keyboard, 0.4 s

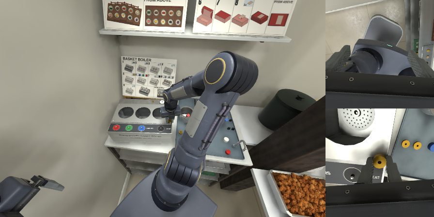R 44 606 436, 0 100 0, 98 -1 17, 23. L -312 384 -3, 0 100 0, 40 0 92, 110. Base. Head -47 48. Camera 765, 0 74 67, 100 0 0

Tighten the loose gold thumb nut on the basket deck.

R> a2 f1 w1 e48 x10
